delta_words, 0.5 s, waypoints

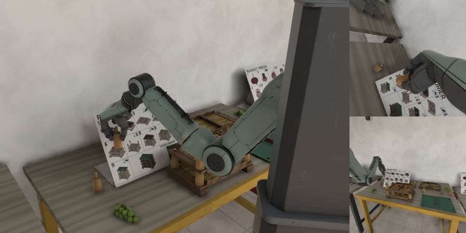R -209 564 1073, 7 97 23, -94 -1 35, 20, tips 19 37 149, 31 75 150, 8 76 150, -13 52 68. Base. Camera 782, 0 41 91, 100 -1 0

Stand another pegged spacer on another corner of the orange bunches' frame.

R right 166 down 14 away 43 cw 8 tipright 1 close 14t501513496i499492498m499494498r500500500 B500500500
